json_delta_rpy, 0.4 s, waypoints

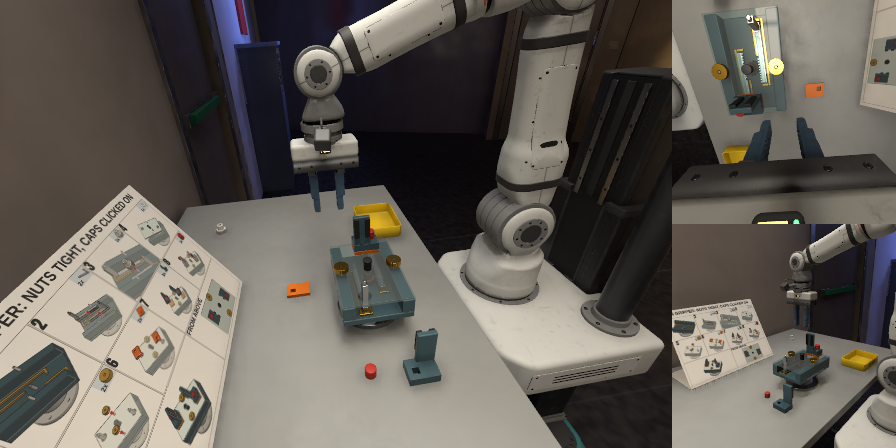R 436 -21 207, 0 0 -100, 100 -1 0, 32. Base. Camera 481 508 474, -9 -86 -51, -99 14 -6

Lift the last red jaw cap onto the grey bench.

{"arm": {"position": {"x": -71.4, "y": 1.7, "z": -3.3}, "rotation": {"roll": 0.0, "pitch": 0.4, "yaw": 0.0}}, "base": {"forward": 0.1, "left": 0.0, "turn_left": 0.0}}
